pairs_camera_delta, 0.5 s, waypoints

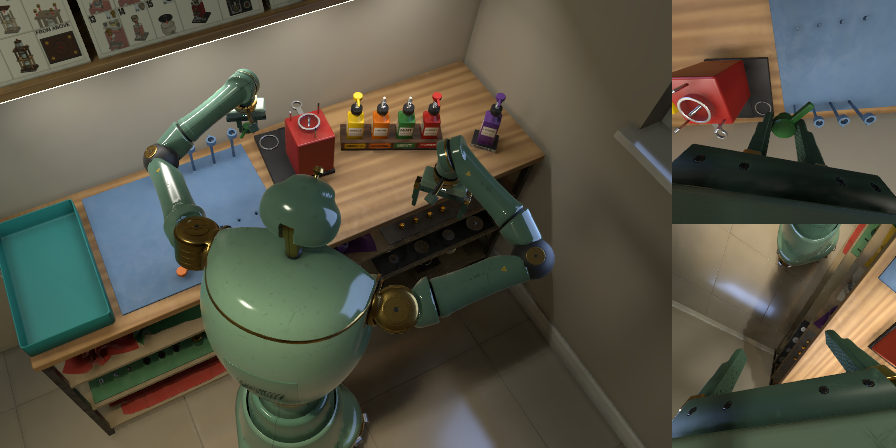R 261 -44 1561, -4 55 83, -94 -29 15, 110. L -260 -285 1794, -7 37 93, -99 8 -11, 30. Base. Camera 2451, 4 -55 -83

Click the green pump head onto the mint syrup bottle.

R: position x=+0 y=+0 z=+0 rotation rx=+0.0 ry=-0.1 rz=+0.0 | L: position x=+11 y=-9 z=+0 rotation rx=+0.1 ry=-0.2 rz=-1.0 grip=-30 | base forward=+0 left=+0 turn_left=+0.0
